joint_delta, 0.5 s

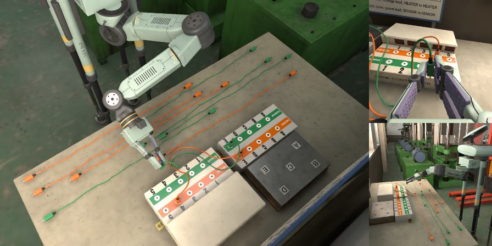R joints -34 109 97 131 -33 -90 65, 765 -175 135, 93 5 -37, 9 -99 10, 13. Torso joints 618. Base. Camera 1114 -344 1009, -41 32 -86, 60 80 1

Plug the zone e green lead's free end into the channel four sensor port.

R538457604433691532530487
